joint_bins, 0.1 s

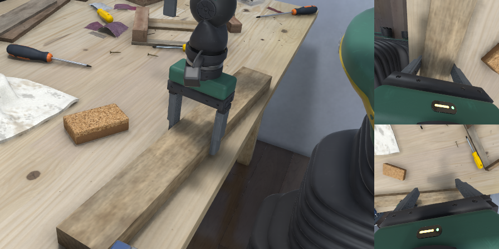R joints -22 35 -7 87 5 58 14, 529 -57 209, 0 0 -100, 0 -100 0, 110. L joints -18 44 -6 121 16 15 80, 410 118 17, 0 0 -100, 99 -14 0, 80. Torso joints 630. Camera 234 700 470, 26 -78 -57, -92 -38 10

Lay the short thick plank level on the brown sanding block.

128 128 128 128 128 128 128 255 127 126 127 128 128 130 128 145 128
